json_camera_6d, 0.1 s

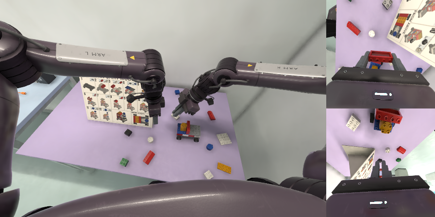R 59 23 579, -55 56 61, 14 79 -60, 6. L -39 34 574, 0 60 80, -13 -79 60, 63. Base. Camera 661, 0 -60 -80
{"right": {"position": [0.059, 0.023, 0.579], "rotation": [0.820, 0.247, 0.516, 0.139, 0.788, -0.600], "gripper": 0.006}, "left": {"position": [-0.039, 0.034, 0.574], "rotation": [-0.991, 0.101, -0.082, -0.130, -0.793, 0.595], "gripper": 0.063}, "base": [0.000, 0.000, 0.000]}

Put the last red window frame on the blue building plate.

{"right": {"position": [0.059, 0.023, 0.579], "rotation": [0.821, 0.247, 0.515, 0.139, 0.788, -0.599], "gripper": 0.008}, "left": {"position": [-0.040, 0.036, 0.574], "rotation": [-0.992, 0.101, -0.082, -0.130, -0.793, 0.595], "gripper": 0.049}, "base": [0.001, 0.000, -0.049]}
